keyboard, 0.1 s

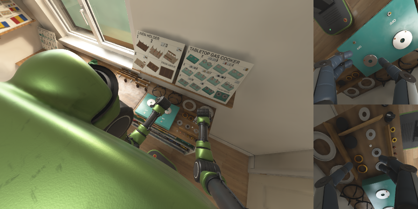R 365 865 358, 1 100 2, -69 2 -72, 60, tips 0 -39 145, 12 38 146, -12 38 146. L 27 811 426, 2 100 3, -32 -2 95, 60, tips 0 39 145, 12 -38 146, -12 -38 146. Base. Head 39 60. Camera 1812, 0 86 50, 100 0 0

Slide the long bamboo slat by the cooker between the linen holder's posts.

R> d1 f1 q3 L> a1 w1 e1
